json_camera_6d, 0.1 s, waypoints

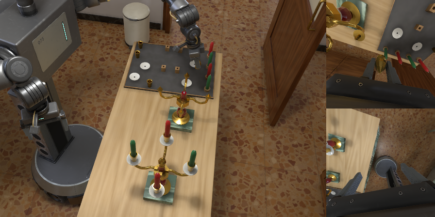R -398 79 1134, -4 61 79, -94 25 -24, 110. L 171 -222 1610, 24 60 76, 4 -79 61, 31. Base. Camera 2200, 4 -61 -79
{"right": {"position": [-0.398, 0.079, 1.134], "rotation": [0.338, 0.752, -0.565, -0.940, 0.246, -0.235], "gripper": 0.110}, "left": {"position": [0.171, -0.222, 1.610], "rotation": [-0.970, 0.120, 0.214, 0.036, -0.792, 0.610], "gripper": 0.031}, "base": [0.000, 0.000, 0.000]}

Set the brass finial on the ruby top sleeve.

{"right": {"position": [-0.397, 0.079, 1.134], "rotation": [0.342, 0.751, -0.564, -0.939, 0.250, -0.237], "gripper": 0.110}, "left": {"position": [0.155, -0.196, 1.565], "rotation": [-0.970, 0.120, 0.214, 0.036, -0.793, 0.608], "gripper": 0.018}, "base": [0.000, 0.000, -0.001]}
